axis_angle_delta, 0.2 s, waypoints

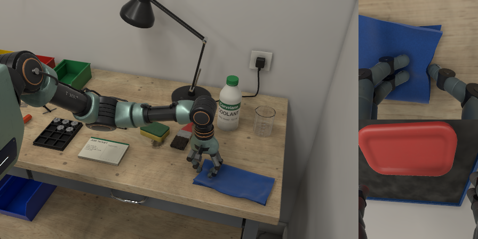R 655 -238 203, 34 -15 -93, 2 99 -15, 126, tips 0 -75 146, 12 74 147, -12 74 147. L 502 460 19, 7 0 -100, -99 11 -7, 24, tips 0 22 145, 12 -20 147, -12 -19 146. Camera 639 -388 877, -21 77 -61, 96 27 1

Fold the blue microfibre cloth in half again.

right position: 0.1 0.0 0.0; thumb: 0.0 0.0 0.0
left position: 0.6 0.0 -0.4; rotation: 0.13 0.95 0.29 0.4; gripper: 1.1; thumb: 0.0 -0.6 0.0; index: 0.0 0.8 0.0; middle: 0.0 0.7 0.0
